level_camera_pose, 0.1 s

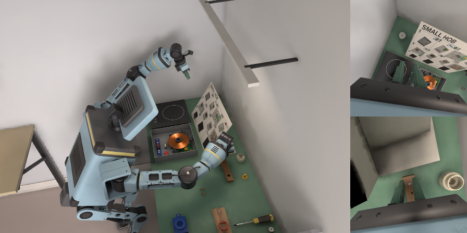R 180 1411 1123, -3 97 23, 99 -1 15, 21. L -6 1101 1542, 28 96 9, 35 -1 -93, 22. Base. Camera 1454, -5 68 73, 100 8 0
R545853531497597523599499515021 L498775635528596509535499407022 B500500500

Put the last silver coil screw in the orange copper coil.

R545855531497597523599499515019
